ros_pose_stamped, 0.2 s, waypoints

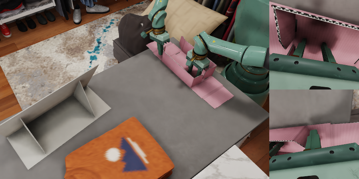R 543 -271 31, 0 26 -97, 0 -97 -26, 0. L 491 -63 15, 1 0 -100, -1 -100 0, 45. Base. Camera 1216 447 925, -36 -51 -78, -82 57 0
right_pose: {position: {x: 0.5429, y: -0.2706, z: 0.0312}, orientation: {x: -0.992, y: 0.000, z: -0.002, w: 0.129}}
right_gripper: {position: 0.0000}
left_pose: {position: {x: 0.4915, y: -0.0632, z: 0.0149}, orientation: {x: -1.000, y: 0.007, z: -0.003, w: 0.000}}
left_gripper: {position: 0.0451}
base: {forward: 0.0000, left: 0.0000, turn_left: 0.000}

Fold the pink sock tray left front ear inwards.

right_pose: {position: {x: 0.5276, y: -0.2565, z: 0.0311}, orientation: {x: -0.991, y: 0.000, z: 0.001, w: 0.130}}
left_pose: {position: {x: 0.4916, y: -0.0628, z: 0.0096}, orientation: {x: -1.000, y: 0.005, z: -0.003, w: 0.002}}
left_gripper: {position: 0.0453}
base: {forward: -0.0001, left: 0.0000, turn_left: 0.000}
